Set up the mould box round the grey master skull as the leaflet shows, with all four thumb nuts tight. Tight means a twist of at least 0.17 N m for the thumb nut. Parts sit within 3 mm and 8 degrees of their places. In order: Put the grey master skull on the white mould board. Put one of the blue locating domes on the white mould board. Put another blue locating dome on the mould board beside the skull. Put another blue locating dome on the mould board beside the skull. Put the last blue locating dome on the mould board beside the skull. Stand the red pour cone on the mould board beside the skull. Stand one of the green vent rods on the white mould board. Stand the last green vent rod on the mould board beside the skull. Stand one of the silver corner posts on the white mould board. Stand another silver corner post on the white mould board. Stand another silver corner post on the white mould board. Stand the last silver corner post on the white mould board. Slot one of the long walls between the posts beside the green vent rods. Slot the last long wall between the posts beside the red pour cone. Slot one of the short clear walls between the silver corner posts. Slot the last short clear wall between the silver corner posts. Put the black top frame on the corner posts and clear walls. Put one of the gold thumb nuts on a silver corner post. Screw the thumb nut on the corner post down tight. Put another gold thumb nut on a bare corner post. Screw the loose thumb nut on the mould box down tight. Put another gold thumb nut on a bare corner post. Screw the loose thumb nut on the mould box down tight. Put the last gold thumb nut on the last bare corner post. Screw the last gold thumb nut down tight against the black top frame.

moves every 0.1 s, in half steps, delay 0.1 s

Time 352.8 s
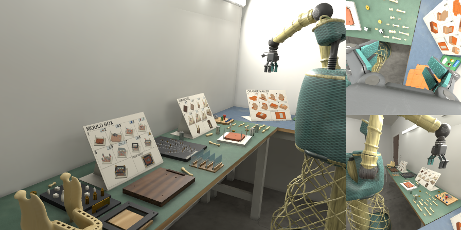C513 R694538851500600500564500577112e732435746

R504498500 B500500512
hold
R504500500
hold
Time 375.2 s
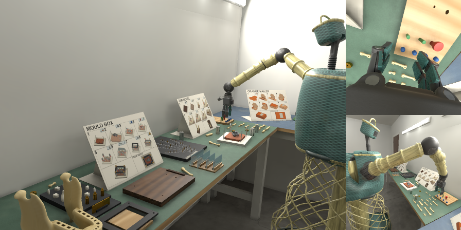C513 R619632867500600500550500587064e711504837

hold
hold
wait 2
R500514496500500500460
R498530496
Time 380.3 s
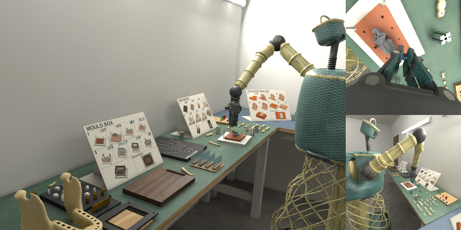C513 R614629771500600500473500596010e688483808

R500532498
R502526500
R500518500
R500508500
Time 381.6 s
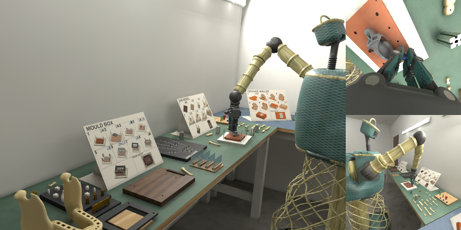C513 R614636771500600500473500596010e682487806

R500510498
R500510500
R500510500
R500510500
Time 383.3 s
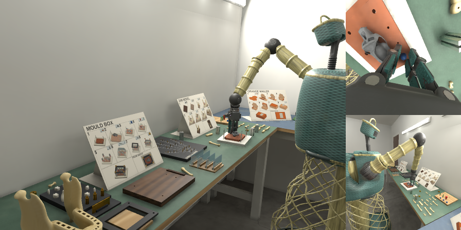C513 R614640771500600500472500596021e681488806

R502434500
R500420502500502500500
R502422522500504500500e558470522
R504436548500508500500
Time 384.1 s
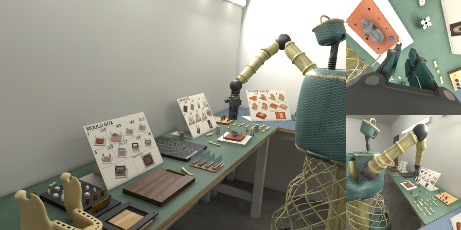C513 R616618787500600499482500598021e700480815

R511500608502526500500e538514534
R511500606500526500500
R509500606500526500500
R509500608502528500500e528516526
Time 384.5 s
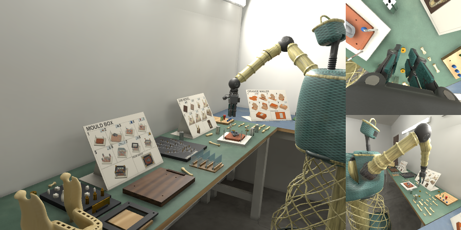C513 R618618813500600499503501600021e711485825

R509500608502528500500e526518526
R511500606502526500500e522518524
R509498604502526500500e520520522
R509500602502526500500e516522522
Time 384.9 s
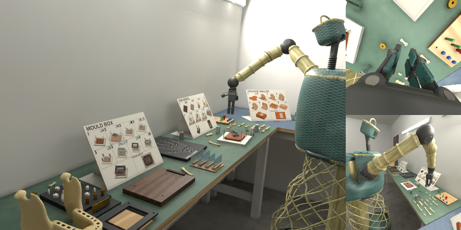C513 R620618837500600499524501597021e717490831

R509502598502524500500
R509504592502520500500
R507508584502518500500
R506514574500516500500
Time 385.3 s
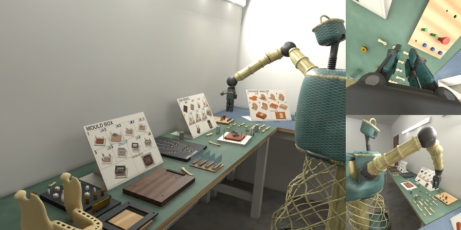C513 R622618856500600500539500592021e719493834

R506522564500514500500e500532520
R504528556502510500500e496534518
R502534540502506500500
R502536526502504500500
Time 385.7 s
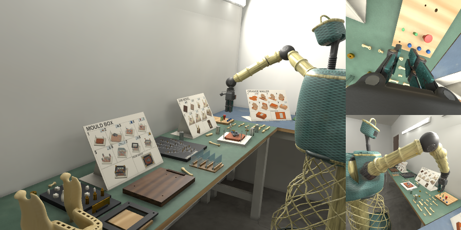C513 R624624872500600500548500587021e718502839

R502534514
R500530506
R500524500
R500518498
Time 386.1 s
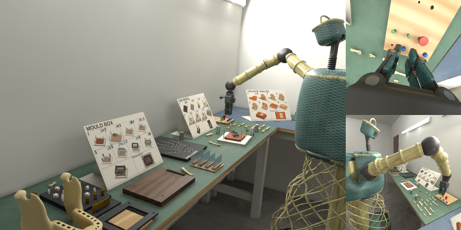C513 R624631875500600500550500587021e716506840

R500508498
hold
hold
hold
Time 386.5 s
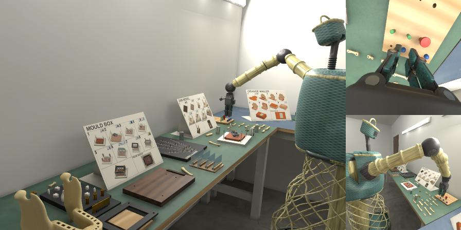C513 R624633875500600500549500587021e715506840

hold
hold
hold
R498498498
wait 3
R500514500500500500506
R500528500
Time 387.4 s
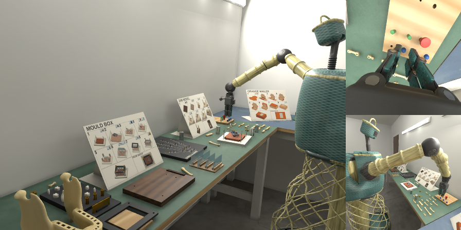C513 R624633875500600500549500587021e715506840

R500534498
R500532498500500500496e496520508
R500526498
R500522500
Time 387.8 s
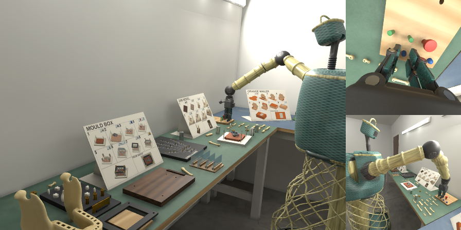C513 R624640875500600500549500587023e713510841

R500518500
R500512498
R500506498
hold
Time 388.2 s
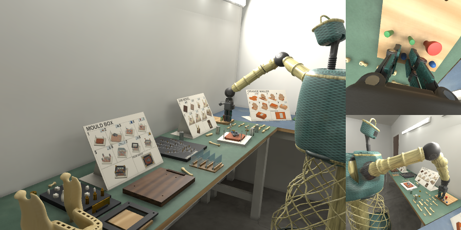C513 R624644875500600500549500587023e712512842

hold
hold
R500498500500500500476
hold
hold
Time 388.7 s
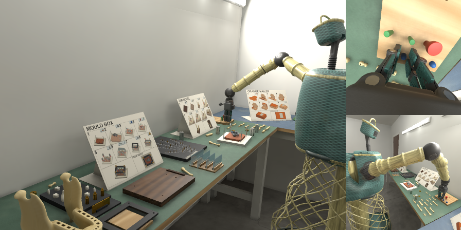C513 R624644875500600500549500587017e712512842

hold
hold
hold
R500492498
R500478498
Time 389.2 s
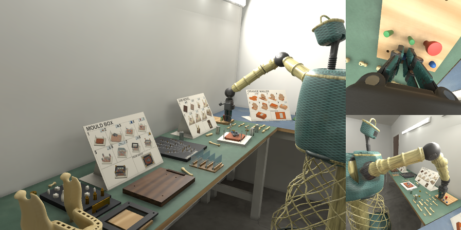C513 R624644875500600500549500587010e712512842

R500458498
R500442498
R500428496e524466492
R500416492e528460490
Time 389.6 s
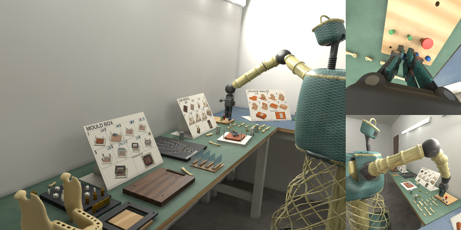C513 R624634875500600500550500587010e714508840

R502416474500504500500e526450482
R504428442500508500500
R503450414500512498500
R503468400500514498500
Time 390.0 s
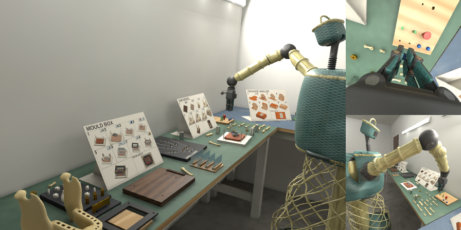C513 R625617863499600501554500584010e720493834

R505484392498518498500e494448462
R507494392498520500500e490454462
R505498392498520500500e482454458
R505500390498520500500e476456452
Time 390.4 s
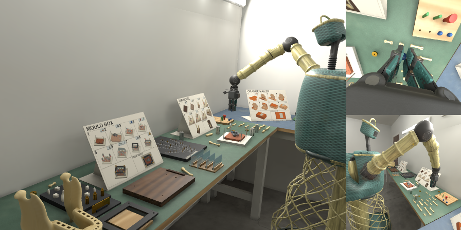C513 R626615843500600501564500577010e719484827

R505500390500520498500e472456448
R505500390500520498500
R505500390498522500500
R507502392498522500500
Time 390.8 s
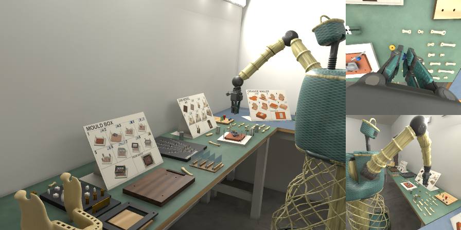C513 R627615819500600501575499566010e712473815

R505500392498520500500e468464436
R505500390498520500500e466466434
R505500390500520500500e466468430
R505500390500520500500e466470426
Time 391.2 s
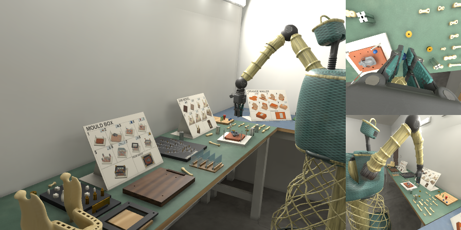C513 R628615795500600501585500553010e704465800

R505500396498518500500e468474426
R505502402498516500500e468478430
R505512412498512500500
R504524424498510500500
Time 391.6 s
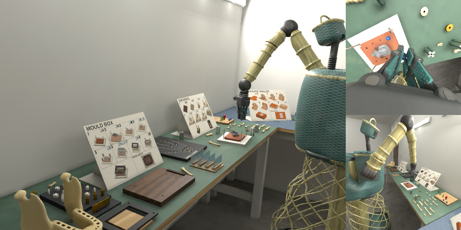C513 R629616771500600501592500540010e694458779

R502538446
R502550472498502500500
R500556492
R500552500
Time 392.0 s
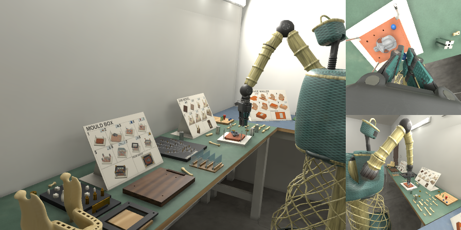C513 R630624763500600500593500538010e686460772

R500544500
R500536498
R500530498
R500522500
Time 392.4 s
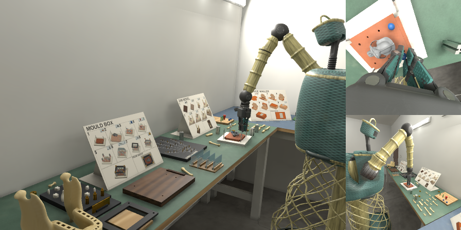C513 R630635763500600500593500538010e676467770

R500514500e490510500
Re496504502
hold
hold
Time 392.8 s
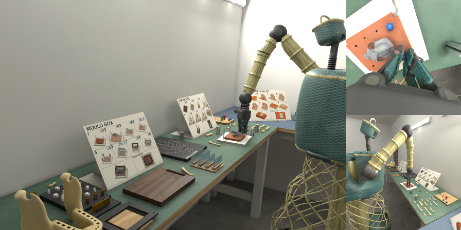C513 R630636763500600500593500537010e675468771

R500500500
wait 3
R500500500
R500504502
R498506502
R498508500
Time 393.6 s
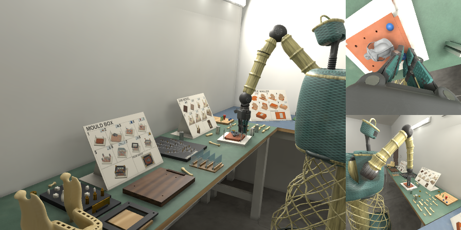C513 R630637764500600500593500538010e674469771

R500508500
R502508500
R500508500
R500510500
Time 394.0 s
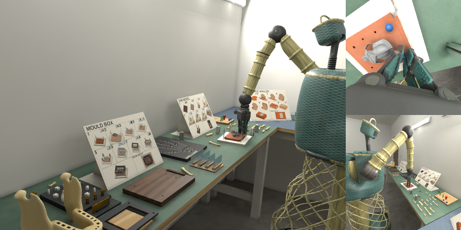C513 R629638764500600500593500538010e674469771

R500510500
R500510500
hold
R500504500
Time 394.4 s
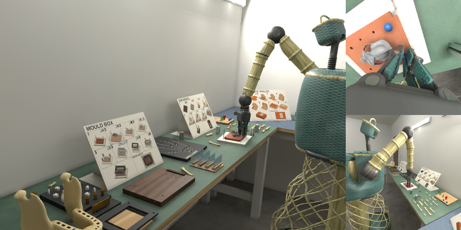C513 R629640764500600500593500538010e672471770

hold
hold
R500500500
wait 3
R500500500500500500515
R500500500500500500511
hold
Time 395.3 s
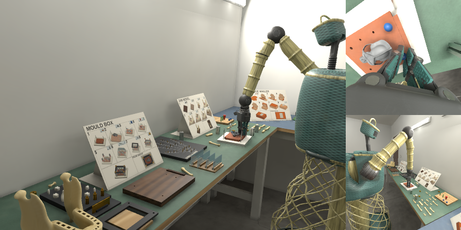C513 R629640764500600500593500538021e672471770

hold
R500492500
R500476500
R500454500
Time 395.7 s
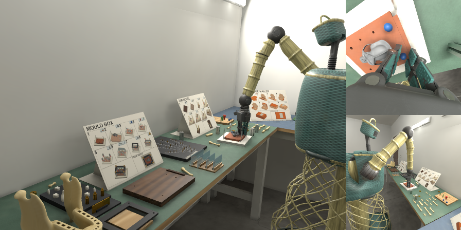C513 R629640764500600500593500538021e672470770

R500430498
R500418510
R500422536500496500500e574464542
R498442566500492498500e568482564
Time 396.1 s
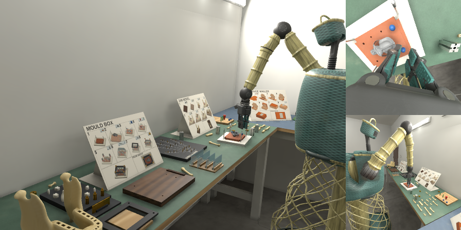C513 R630626764499600500593501538021e684462772

R497468592500488498500e556504578
R497488606500486500500e547518586
R499498610500484500500e543526586
R499500608500482500500e538530580
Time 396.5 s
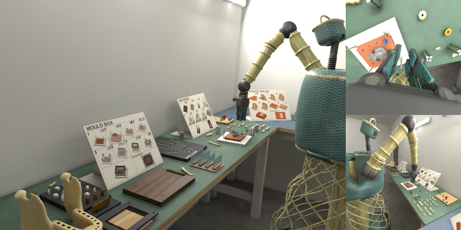C513 R629618783500600500589500545021e697461788

R499500610502482500500e540532576
R499500608502482500500
R499500610502480500500
R497500610502480500500
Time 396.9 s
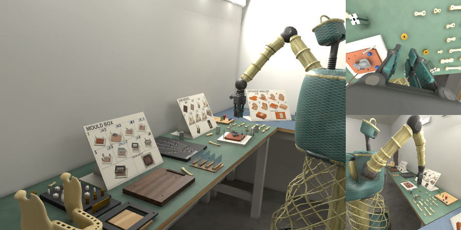C513 R629618810500600499581500559021e709470810

R499500608502480500500e538542564
R499500606502480500500
R499500608500480500500
R497498608500480500500
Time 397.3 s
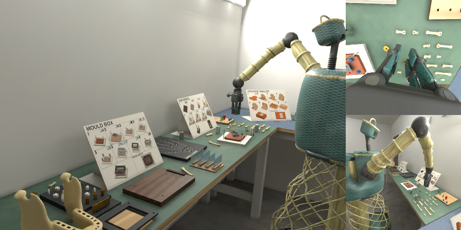C513 R629618834500600500571500571021e717480823

R497498606502482502500e528544548
R497500606502482502500e524546544
R499502600502484500500e516546538
R499506592502486500500
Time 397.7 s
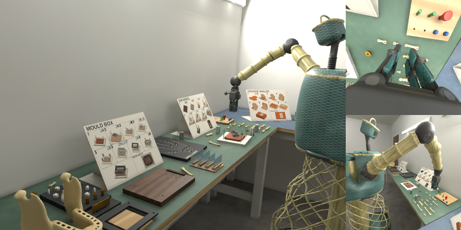C513 R629618855500600499561501579021e722488831

R499510582502488500500
R498514574502490500500
R498522564502490502500
R498530552500492502500
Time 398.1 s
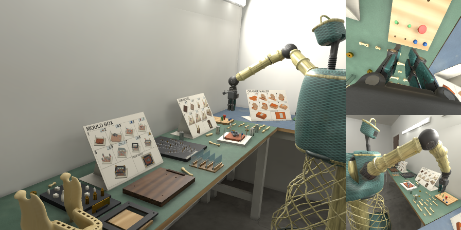C513 R629621875500600500553500585021e723499839

R498534538500496500500
R498536524502498500500
R498534512e494524510
R500528504
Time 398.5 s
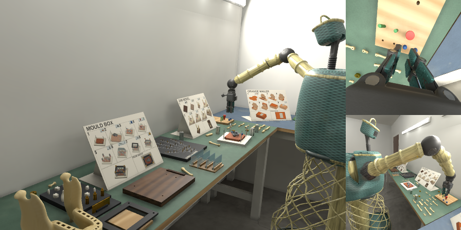C513 R629628883500600500550500587021e721506842

R500522500
R500514500
R500506498
hold
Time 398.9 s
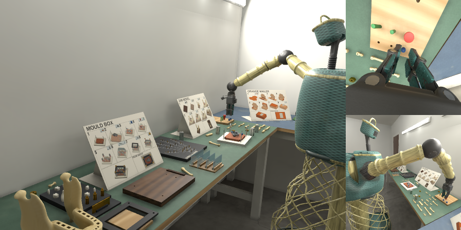C513 R629633884500600500550500587021e720508842

hold
hold
hold
R500514500500500500505
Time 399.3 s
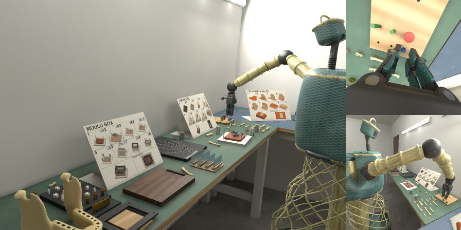C513 R629633884500600500550500587021e720508842

R500528498
R500536498
R500532500
R502526500
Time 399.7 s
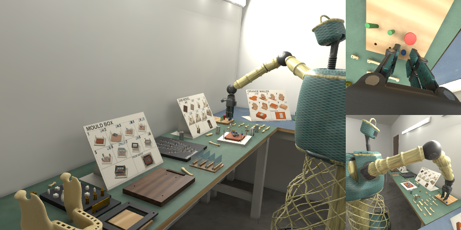C513 R629639884500600500550500587026e718511843

R502522498
R500518498
R498512498500500500503
R500506498
